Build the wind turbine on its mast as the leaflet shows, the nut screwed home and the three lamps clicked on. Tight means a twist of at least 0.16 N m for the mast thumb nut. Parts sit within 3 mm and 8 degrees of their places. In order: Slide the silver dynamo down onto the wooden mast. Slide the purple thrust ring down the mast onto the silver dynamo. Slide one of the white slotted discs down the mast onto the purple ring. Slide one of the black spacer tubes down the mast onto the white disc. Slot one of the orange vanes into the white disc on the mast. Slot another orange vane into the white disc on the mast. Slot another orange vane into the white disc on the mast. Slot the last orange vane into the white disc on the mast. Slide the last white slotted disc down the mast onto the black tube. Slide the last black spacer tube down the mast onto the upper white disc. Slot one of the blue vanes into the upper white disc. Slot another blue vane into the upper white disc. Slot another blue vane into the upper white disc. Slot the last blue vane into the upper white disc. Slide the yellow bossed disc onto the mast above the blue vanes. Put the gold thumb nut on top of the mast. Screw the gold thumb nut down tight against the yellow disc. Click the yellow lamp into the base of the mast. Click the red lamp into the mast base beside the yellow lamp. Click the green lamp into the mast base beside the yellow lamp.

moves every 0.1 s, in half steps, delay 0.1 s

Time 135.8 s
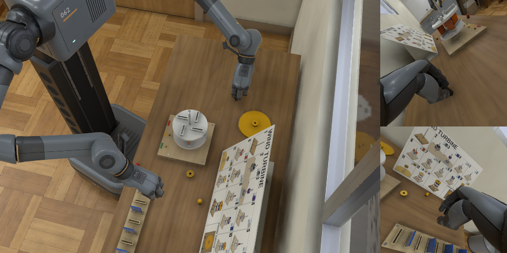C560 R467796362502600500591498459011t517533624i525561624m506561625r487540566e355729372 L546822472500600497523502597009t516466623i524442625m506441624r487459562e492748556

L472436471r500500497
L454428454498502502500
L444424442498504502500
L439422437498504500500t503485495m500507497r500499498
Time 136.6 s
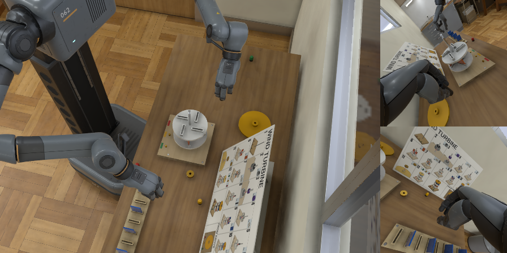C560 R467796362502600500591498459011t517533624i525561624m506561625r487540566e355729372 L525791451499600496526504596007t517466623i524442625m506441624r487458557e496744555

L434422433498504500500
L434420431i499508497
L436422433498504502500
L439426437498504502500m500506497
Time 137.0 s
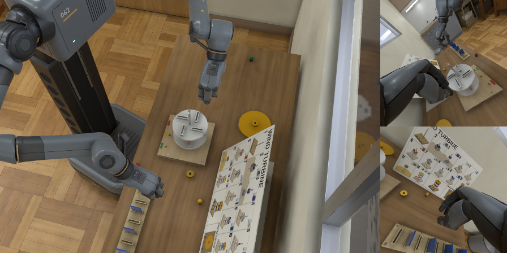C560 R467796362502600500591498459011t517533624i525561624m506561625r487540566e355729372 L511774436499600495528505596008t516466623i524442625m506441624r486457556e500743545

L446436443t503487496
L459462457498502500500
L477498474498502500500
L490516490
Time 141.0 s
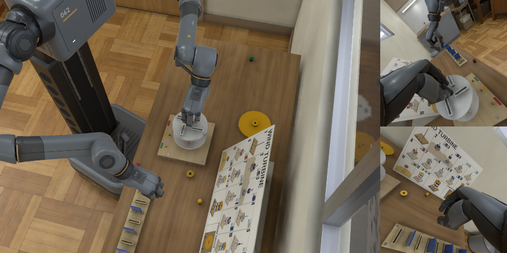C560 R467796362502600500591498459011t517533624i525561624m506561625r487540566e355729372 L500791425496600495530506595011t516468624i525440625m506440625r486457556e496751538

Lt500506500i501493500m500494500r500501502
Lt500507500i501490499m500490500r500502506
Li501493499m500494500r500503506
Lr500502506
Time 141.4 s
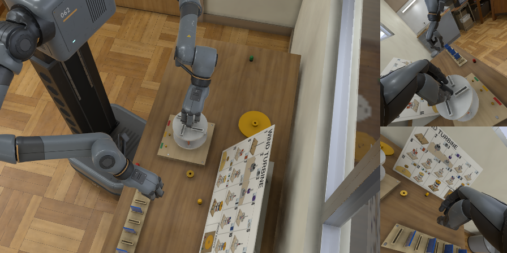C560 R467796362502600500591498459011t517533624i525561624m506561625r487540566e355729372 L500791425496600496530506595026t516474624i525432625m506432624r487458560e496751538

R498500500500496500500 L502496500r500501505
R497506505500482498500 L510482498
R498510509500466498500 L522468498498498500500
R494514511500450498500 L542462506500488500500r500500501
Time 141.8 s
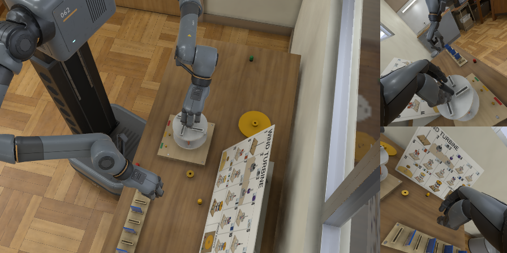C560 R466797363503600500595497468011t517533624i525561624m506561625r487540566e354726371 L501788425496600495530506595028t516476624i526431624m506431624r487460566e497750537

R492516512500440498500 L553470522500474500500
R492516510502440498500 L540490547502458500500
R493514507501442496500 L522508569502446500500
R493514507499442496500 L513514579500442500500
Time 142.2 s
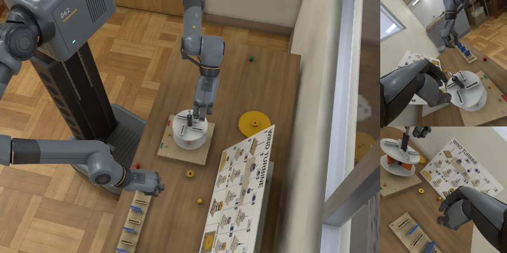C560 R465801365504600501599496509011t517533624i525561624m506561625r487540566e358716367 L510784432497600495507505600028t516476624i526431624m506431624r487460566e495750548

R494514511502442498500 L514516581500442498500
R494516511502440498500 L516518582502440498500
R496516513504434497500 L517522586504434499500
R495518515504430497500 L517522588504430499500
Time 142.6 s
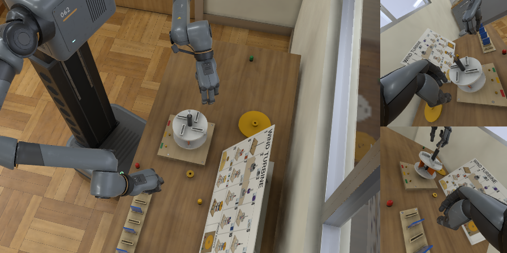C560 R464804367506600503586493551011t517533624i525561624m506561625r487540566e365720366 L513787451500600494463505593028t516476624i526431624m506431624r487460566e481754563

R495518515504428497500 L516520591504430499500
R492520514504430499500 L516518593504430501500
R494520511504434501500 L518520594504428501500
R496518509502442502500e562522506 L519520588504430499500
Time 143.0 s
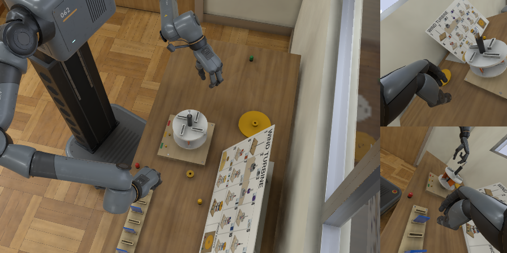C560 R463808370505599509549490586011t517533624i525561624m506561625r487540566e376729367 L516791471502600497421503562028t516476624i526431624m506431624r487460566e466759571

R497514507500454500500e550512505 L516520582504434499500
R497508505500470500500 L513518569504444501500
R497504505 L510514553502458502500
L507508533502474502500
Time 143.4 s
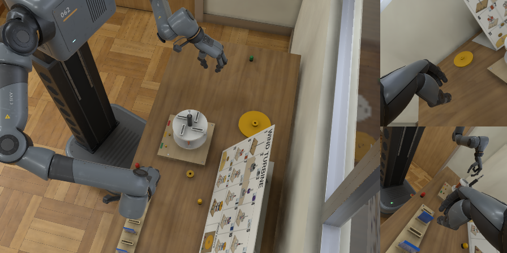C560 R462811372503599511522489597011t517533624i525561624m506561625r487540566e383731368 L518794487502600499402502521028t516476624i526431624m506431624r487460566e456762572

R500500500500500502500 L501504516502488500500
L501502504
hold
hold
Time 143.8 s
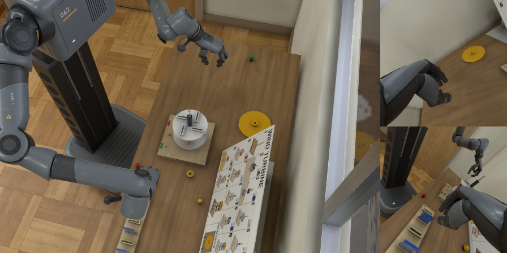C560 R462811372502599511522489597011t517533624i525561624m506561625r487540566e384731368 L519795490502600500401502513028t516476624i526431624m506431624r487460566e455763572

hold
R492512502
R484524501
R478532502
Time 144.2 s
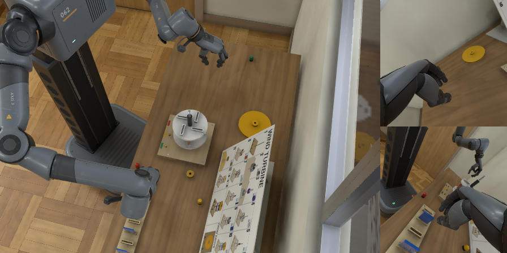C560 R461812372502599511522489597011t517533624i525561624m506561625r487540566e383732368 L519795490502600500401502513028t516476624i526431624m506431624r487460566e455763572

R476534503
R482532503
R490524502
R496514501
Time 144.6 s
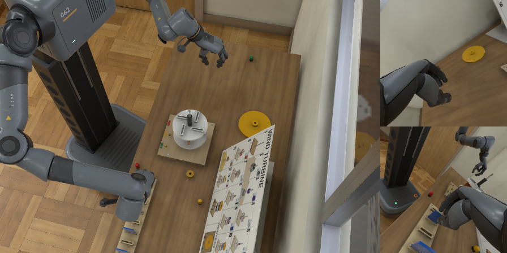C560 R457819373502599511522489597011t517533624i525561624m506561625r487540566e381734370 L519795490502600500401502513028t516476624i526431624m506431624r487460566e455763572

hold
hold
Rt500504500i500498500m500497500
Rt500506500i500496500m500495500
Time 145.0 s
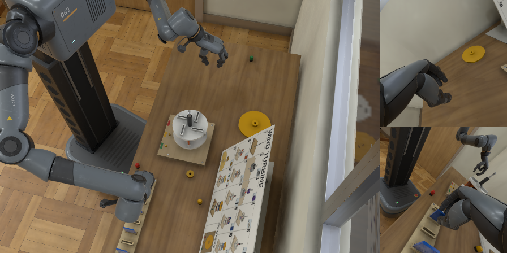C560 R456820373502599511522489597010t517534624i525560624m506560625r487540566e381735370 L519795490502600500401502513028t516476624i526431624m506431624r487460566e455763572

Rt500506500i500495500m500495500
Rt500506500i500495500m500494500
Rt500501500i500495500m500494500
Rt501508497i500497499m500497498
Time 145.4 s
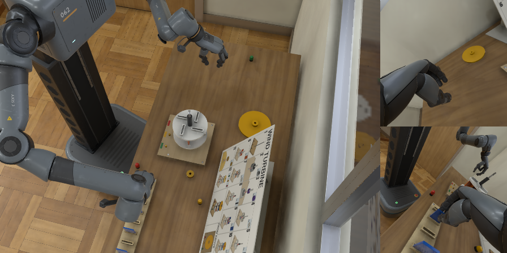C560 R456820373502599511522489597001t516538625i524556625m506554626r487540566e381735370 L519795490502600500401502513028t516476624i526431624m506431624r487460566e455763572

R500500500t503522491i499492496m500492495r500500498
Rt505534483i499487493m500488491r500500497
Rt505534482i499484492m500485491r500500497
R500496502i499483493m500484491r500500497
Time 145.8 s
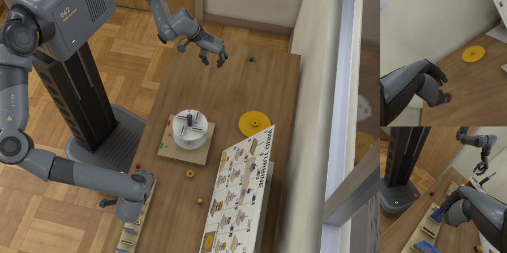C560 R456820372502599511522489597000t516541623i524556624m506555624r487540564e381735370 L519795490502600500401502513028t516476624i526431624m506431624r487460566e455763572

R500484502t505532483r500500497
R501468504r500500497
R508454511r500500497
R520448517e498474490
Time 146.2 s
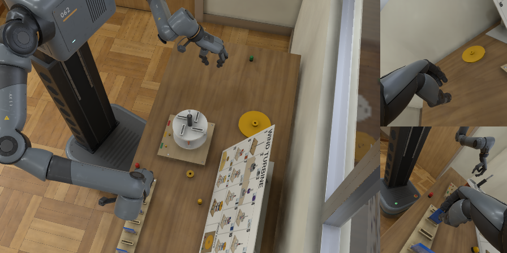C560 R457814374502599511522489597000t516541623i524556625m506555624r487540560e379732368 L519795490502600500401502513028t516476624i526431624m506431624r487460566e455763572

R536436528i499483492r500501498
R548426539
R554420547
R557420550r500501498
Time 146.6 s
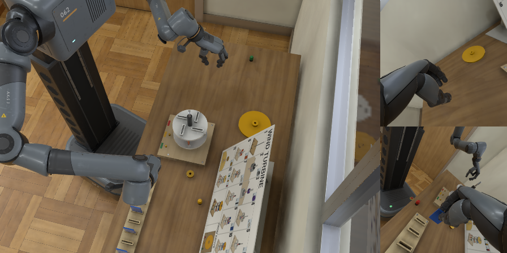C560 R467799381502599511522489597000t516541623i524556624m506555624r487541558e382727367 L519795490502600500401502513028t516476624i526431624m506431624r487460566e455763572

R563424553
R570434556e551486500
R575448563e560490505
R578460564
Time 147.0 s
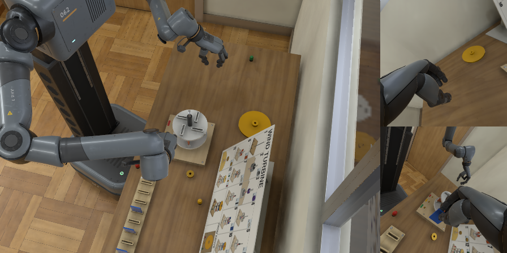C560 R481785393501599511522489597000t516541623i524556624m506555624r487542556e392724367 L519795490502600500401502513028t516476624i526431624m506431624r487460566e455763572

R580474566500498498500
R582484567
R583488569
R578488566e578498536
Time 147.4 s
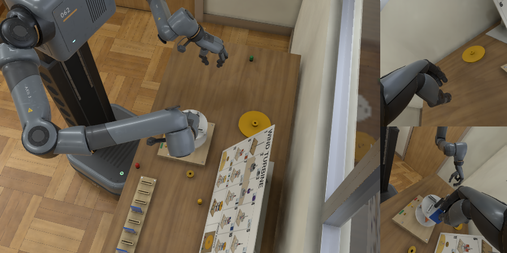C560 R499781408502599511521489597000t516541623i524556624m506555624r487542556e409726372 L519795490502600500401502513028t516476624i526431624m506431624r487460566e455763572

R548496556
R516508542
R494522522
R489528506
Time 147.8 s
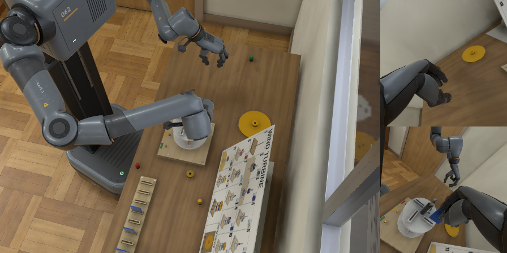C560 R505782417502599511521489597000t516541623i524556624m506555624r487542556e416727376 L519795490502600500401502513028t516476624i526431624m506431624r487460566e455763572

R492520500
R498508500
hold
hold
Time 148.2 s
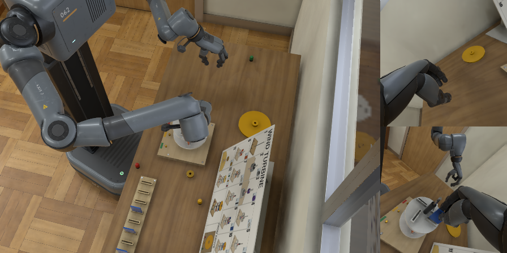C560 R504785417502599511521489597000t516541623i524556624m506555624r487542556e415728376 L519795490502600500401502513028t516476624i526431624m506431624r487460566e455763572

R500504500502500502500t506532484r500501500
R500510500505500503500
R502514502 L500500500
R502512502
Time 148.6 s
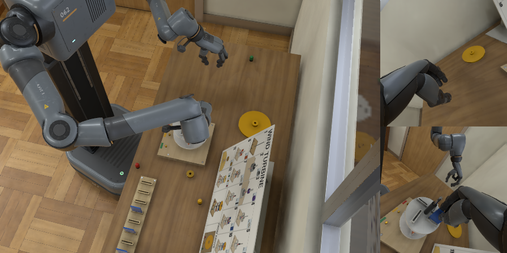C560 R505786417501599513521487597000t516541623i524556624m506555624r486543556e416729377 L519795490502600500401502513028t516476624i526431624m506431624r487460566e455763572

R502508502
hold
hold
R498500502
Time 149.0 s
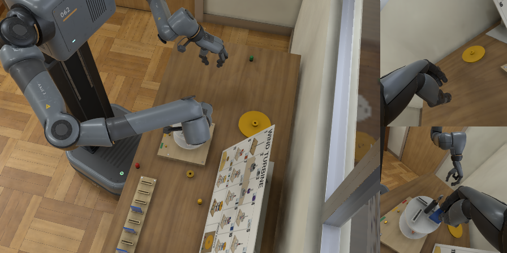C560 R505787417501599513521487597000t516541623i524556624m506555624r486543556e416730378 L519795490502600500401502513028t516476624i526431624m506431624r487460566e455763572

R498500500
R498502498
R500500498
R502500500
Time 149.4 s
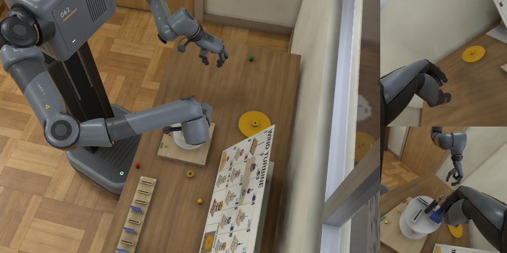C560 R504788417501599513521487597000t516541623i524556624m506555624r486543556e416730377 L519795490502600500401502513028t516476624i526431624m506431624r487460566e455763572

R502502502
R500506502
hold
hold
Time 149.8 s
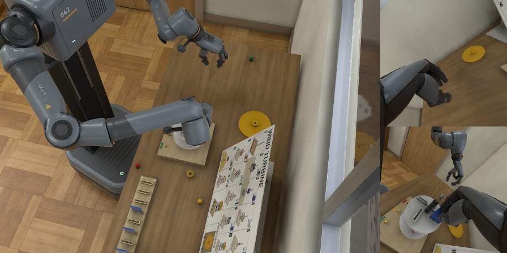C560 R505788418501599513521487597000t516541623i524556624m506555624r486543556e416730378 L519795490502600500401502513028t516476624i526431624m506431624r487460566e455763572

hold
R498502500
R498506500t505524489i499487494m500487493
Rt502509497i500495498m500496498
R500504502t500499500i500501500m500501500
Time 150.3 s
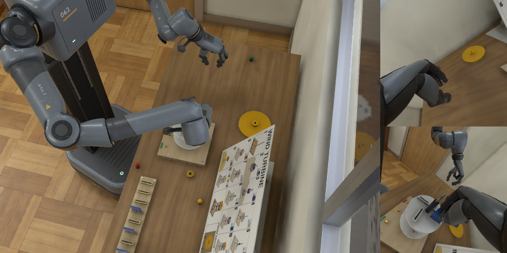C560 R504789417501599513521487597000t517540623i524556624m506555624r486543556e416730378 L519795490502600500401502513028t516476624i526431624m506431624r487460566e455763572

Ri500501500m500501500
R500500500t500499500i500502500m500502500
Rt500498500i500502500m500502500
Rt500494500i500505500m500505500r500499502
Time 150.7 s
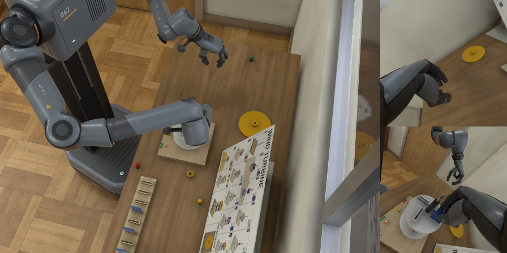C560 R505789418501599513521487597004t516538624i525559625m506558625r486543556e416731378 L519795490502600500401502513028t516476624i526431624m506431624r487460566e455763572

Rt500494500r500499505
Ri500502500m500502500r500499505
R500494500i500499500r500499505
R502478500i500499500r500499505
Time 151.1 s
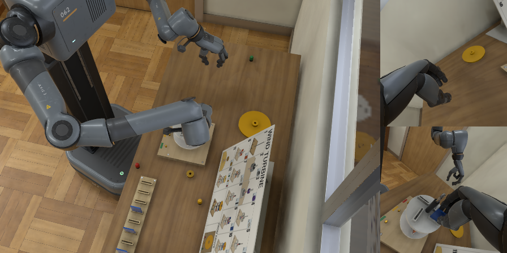C560 R505789418501599513521487597012t516532624i525562625m506561625r487541562e416730378 L519795490502600500401502513028t516476624i526431624m506431624r487460566e455763572

R511462492500500502500r500499504
R525460481r500499503
R522474465e519480504
R487506443e485488487
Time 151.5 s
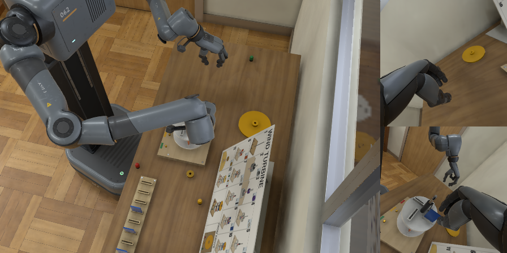C560 R508782414500599513521487597012t516532624i525561625m506561625r487540566e419727378 L519795490502600500401502513028t516476624i526431624m506431624r487460566e455763572

R451530426
R431540420500500498500
R427538418
R427540420498502500500
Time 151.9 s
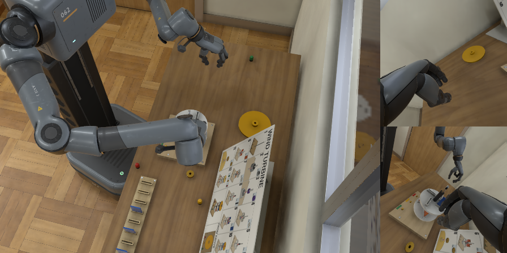C560 R495789397501599513522487597012t516532624i525561625m506561625r487540566e407728373 L519795490502600500401502513028t516476624i526431624m506431624r487460566e455763572

R432538424e445500480
R432540424e452498485
R432540422e457504490
R430538422500500500500e460504492
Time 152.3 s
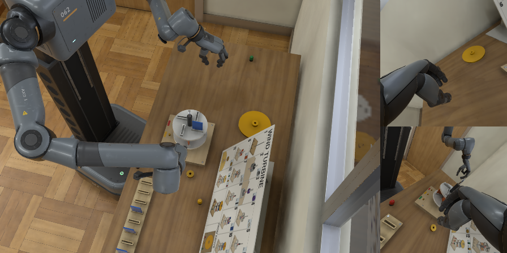C560 R481798380501599512522488597012t516532624i525561625m506561625r487540566e396729369 L519795490502600500401502513028t516476624i526431624m506431624r487460566e455763572

R432536424e466500492
R432536424
R433538428498500500500
R441534436
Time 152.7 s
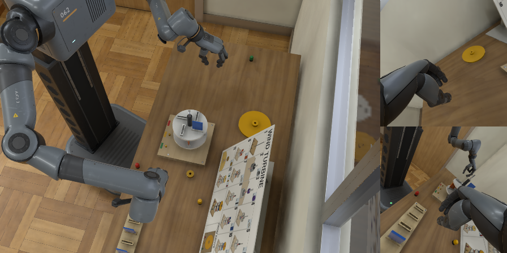C560 R466806364502599512522488597012t516532624i525561625m506561625r487540566e389730368 L519795490502600500401502513028t516476624i526431624m506431624r487460566e455763572

R451528446
R468520459
R481512473
R492506489
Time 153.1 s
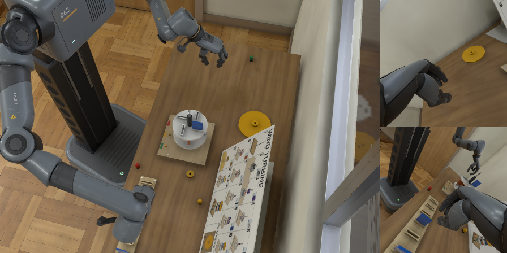C560 R458811355502599512522488597012t516532624i525561625m506561625r487540566e388731369 L519795490502600500401502513028t516476624i526431624m506431624r487460566e455763572

hold
hold
hold
R493510497
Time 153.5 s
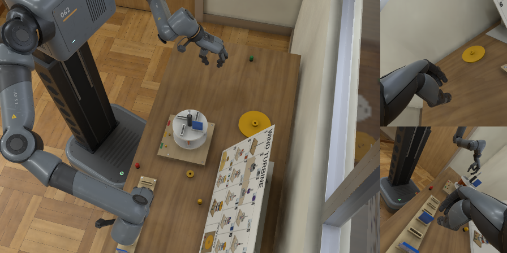C560 R457811355501599511522489597012t516532624i525561625m506561625r487540566e388731369 L519795490502600500401502513028t516476624i526431624m506431624r487460566e455763572

R483524497
R478534500
R478536502500500498500
R484532503
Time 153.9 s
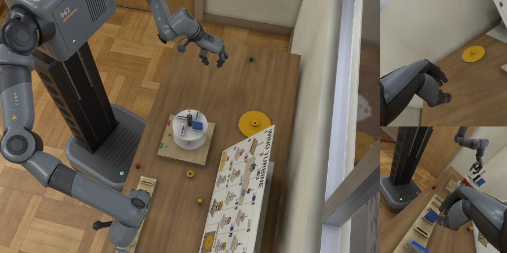C560 R453817355502599511522489597012t516532624i525561625m506561625r487540566e387734370 L519795490502600500401502513028t516476624i526431624m506431624r487460566e455763572

R490522502
R496512503
hold
R500500500
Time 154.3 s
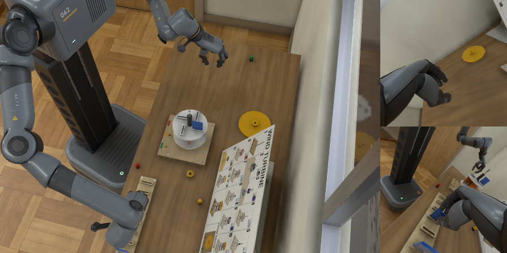C560 R452820355502599511522489597012t516532624i525561625m506561625r487540566e387735370 L519795490502600500401502513028t516476624i526431624m506431624r487460566e455763572

Rt501503500i500497500m500497500
Rt501505500i500495500m500494500
Rt500505500i500495500
Rt500505500i500495500m500494500
Rt500505500i500495500m500495500
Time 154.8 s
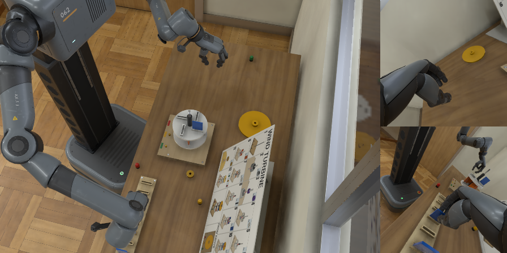C560 R452820355502599511522489597003t517537624i524557625m506556625r487540566e387735370 L519795490502600500401502513028t516476624i526431624m506431624r487460566e455763572

Rt501506498i500497499m500497498
Rt502519492i499492496m500492495r500501498
Rt504530485i499486493m500487491r500500497
Rt505532483i499484492m500485491r500500497
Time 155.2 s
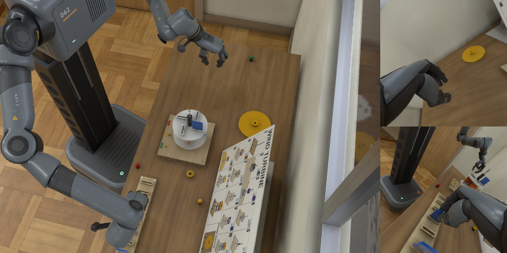C560 R452820355502599511522489597000t517539623i524555624m506554624r487541565e387735370 L519795490502600500401502513028t516476624i526431624m506431624r487460566e455763572

Ri499483492m500484491r500500497
Rr500500497
Rr500500497
Rr500500497
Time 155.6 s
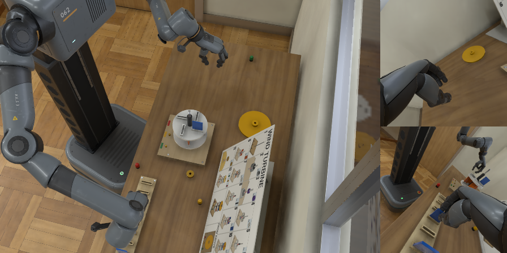C560 R452820355502599511522489597000t517540623i524555624m506554624r487540561e387735370 L519795490502600500401502513028t516476624i526431624m506431624r487460566e455763572

R500496500
R500482502r500501497e494482491
R503466504500504500500e483476487
R512454518500516500500
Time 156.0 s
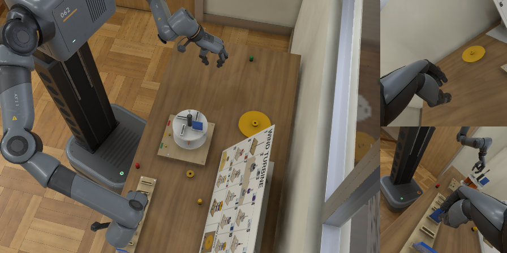C560 R452818355502599511523489597000t517540623i524555624m506554624r487541558e385732369 L519795490502600500401502513028t516476624i526431624m506431624r487460566e455763572

R524450538500530500500t504530485i499482492r500501499
R538446560500546500500
R548442578500560500500
R554442587500568500500
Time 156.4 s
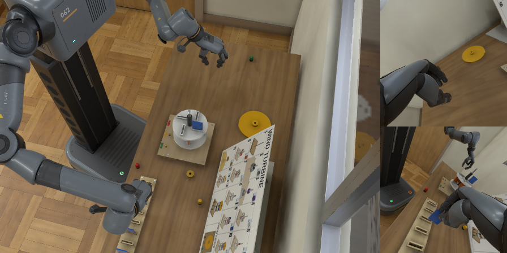C560 R459807364504599509547490587000t516541623i524555624m506554625r487542557e372726367 L519795490502600500401502513028t516476624i526431624m506431624r487460566e455763572

R556444589502568498500e456446492
R550452578502560498500e474448493
R543460565502550498500e489466496
R540464557502544498500e498484498
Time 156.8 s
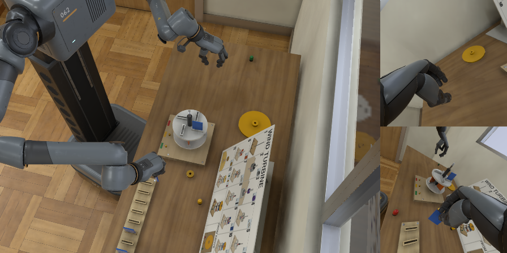C560 R470796381508600506582490557000t516541623i524555624m506554625r487542557e366716365 L519795490502600500401502513028t516476624i526431624m506431624r487460566e455763572

R538464558500542498500
R538462560500542498500e497536507
R539464562500542498500e497570515
R542460567500548498500e513596526
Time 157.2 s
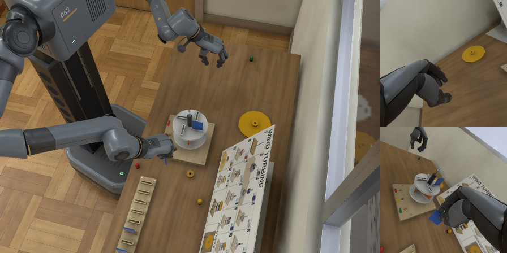C560 R478788394509599504595490529000t516541623i524555624m506554625r487542557e366723367 L519795490502600500401502513028t516476624i526431624m506431624r487460566e455763572

R549450576498560498500e543610534
R552456579498562498500e571606539
R546480577500548498500
R532506561500530498500
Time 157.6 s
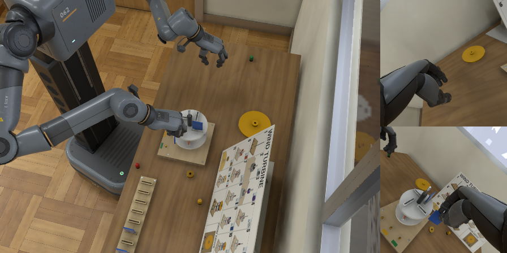C560 R488779410511599500599489489000t516541623i524555624m506554625r487542557e378743374 L519795490502600500401502513028t516476624i526431624m506431624r487460566e455763572

R514526532
R502528512
R498516502t506530485r500501500
hold
